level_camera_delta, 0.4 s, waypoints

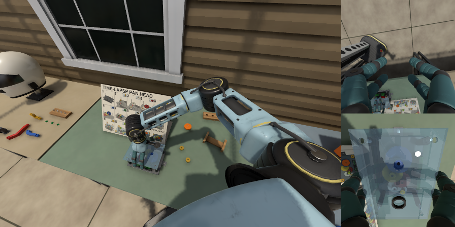R -130 591 268, 1 100 0, -27 0 -96, 112, tips 18 -71 128, 19 73 127, -19 73 127, -19 -71 128. L -499 304 -155, 0 100 0, -91 0 42, 40, tips 19 28 131, 19 -28 131, -19 -28 131, -19 27 131. Base. Head -30 48. Camera 675, 0 74 67, 100 0 0

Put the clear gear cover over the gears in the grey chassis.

R500504500500500501500t500507503i500487505m500487505r500514505 L500500500500500500501t500500500i500500500m500500500r500501500 B500500500
